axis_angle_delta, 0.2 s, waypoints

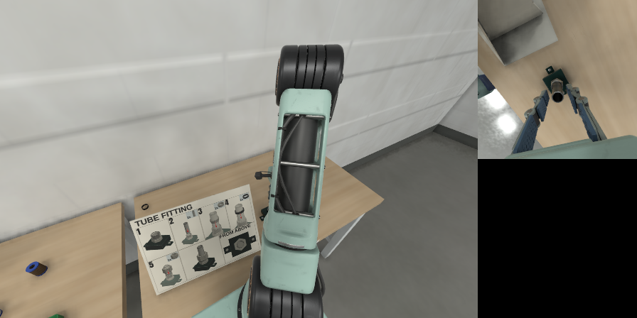R 354 -258 117, 2 0 -100, 97 -24 2, 46. Base. Camera -5 97 788, 67 -34 -66, -45 -89 0

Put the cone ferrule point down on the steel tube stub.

position: 0.0 0.0 3.0; rotation: 0.37 0.93 0.03 0.4
base: 0.0 0.0 0.0
